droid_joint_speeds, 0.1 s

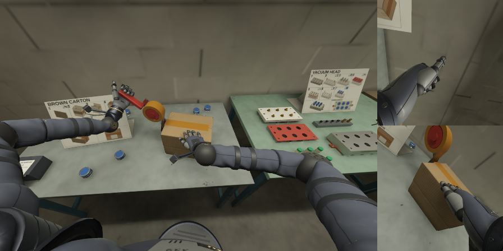R joints 61 20 -90 113 19 -77 75, 461 55 946, 12 5 -99, 92 38 13, 30, tips 55 104 74, 27 144 97, 4 154 101, -18 145 97, -40 123 85. L joints 83 64 -120 86 -71 -60 -57, 655 403 1181, 54 -44 72, -83 -44 35, 0, tips 67 -94 79, 22 -49 77, 5 -42 71, -12 -39 69, -29 -43 71. Torso joints 782. Base. Head 9 47. Camera 127 13 1494, 67 11 -73, 16 -99 0

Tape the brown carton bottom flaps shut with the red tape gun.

[0.00, 0.00, 0.00, 0.00, 0.00, 0.00, 0.00, 0.84, 0.000, 0.000, 0.000, 0.000, 0.008, -0.022, 0.000, 0.000, 0.000, 0.000, 0.000, 0.000, 0.000, 0.000, 0.000, -0.01, 0.01, 0.00, -0.01, -0.02, 0.00, 0.02, 1.00, 0.000, 0.000, 0.000, 0.000, 0.000, 0.000, 0.000, 0.000, 0.000, 0.000, 0.000, 0.000, 0.000, 0.000, 0.000, 0.000, 0.000, 0.000, 0.00, 0.00, 0.00]
